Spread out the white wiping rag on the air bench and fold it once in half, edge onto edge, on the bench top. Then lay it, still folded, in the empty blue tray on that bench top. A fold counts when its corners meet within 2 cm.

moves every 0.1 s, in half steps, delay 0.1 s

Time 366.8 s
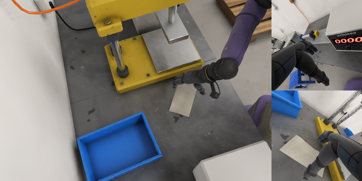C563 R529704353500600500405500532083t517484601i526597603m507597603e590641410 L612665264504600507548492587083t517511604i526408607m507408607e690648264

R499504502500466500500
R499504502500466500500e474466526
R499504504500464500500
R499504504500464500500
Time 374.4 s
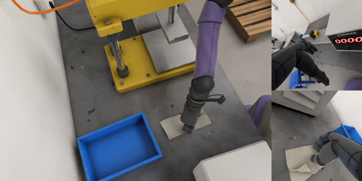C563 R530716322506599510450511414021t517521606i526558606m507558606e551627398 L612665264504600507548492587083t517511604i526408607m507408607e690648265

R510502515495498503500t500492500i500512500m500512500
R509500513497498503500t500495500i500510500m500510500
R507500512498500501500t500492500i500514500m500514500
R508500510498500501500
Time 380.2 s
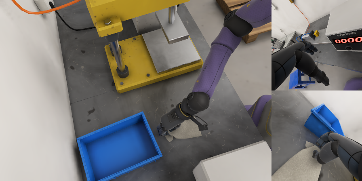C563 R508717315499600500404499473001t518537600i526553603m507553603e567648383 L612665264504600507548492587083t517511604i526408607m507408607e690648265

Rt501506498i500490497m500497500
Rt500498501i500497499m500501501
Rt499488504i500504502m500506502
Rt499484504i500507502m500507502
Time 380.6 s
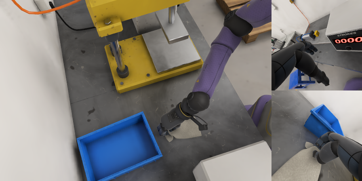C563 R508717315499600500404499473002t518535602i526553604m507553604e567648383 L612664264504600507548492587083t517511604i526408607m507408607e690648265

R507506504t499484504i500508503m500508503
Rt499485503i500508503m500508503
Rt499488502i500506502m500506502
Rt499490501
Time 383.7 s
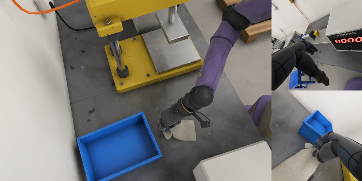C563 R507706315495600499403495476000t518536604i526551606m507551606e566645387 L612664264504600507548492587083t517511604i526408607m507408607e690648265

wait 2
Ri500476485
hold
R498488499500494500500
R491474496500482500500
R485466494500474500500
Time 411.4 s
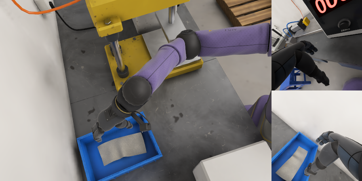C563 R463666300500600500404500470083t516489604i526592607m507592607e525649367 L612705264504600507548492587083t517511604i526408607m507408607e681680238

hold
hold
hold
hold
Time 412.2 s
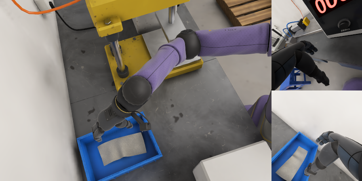C563 R463666300500600500404500470083t516489604i526592607m507592607e525649367 L612705264504600507548492587083t517511604i526408607m507408607e681680238

hold
hold
hold
hold
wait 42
done
